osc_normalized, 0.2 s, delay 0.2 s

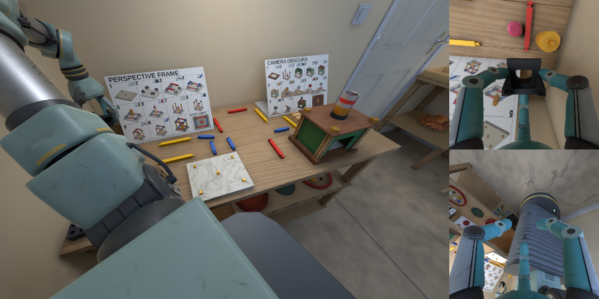R 335 -426 208, 0 29 -96, -100 0 0, 49, tips 0 -33 147, 28 16 147, -28 16 146. L 39 738 169, 0 0 -100, -97 -22 0, 51, tips 0 36 146, 33 -18 146, -23 -13 145. Base. Head 50 45. Camera 73 65 491, 46 54 -71, 77 -64 0

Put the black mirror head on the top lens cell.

[0.000, 0.000, 0.000, 0.000, 0.000, 0.000, 0.30, 0.000, 0.000, 0.000, 0.000, 0.000, 0.000, 0.000, 0.000, 0.000, 0.000, 0.000, 0.000, 0.000, 0.000, 0.000, 0.49, 0.000, 0.000, 0.000, 0.000, 0.000, 0.000, 0.000, 0.000, 0.000, 0.205, -0.219, -0.013, 0.000, 0.000]
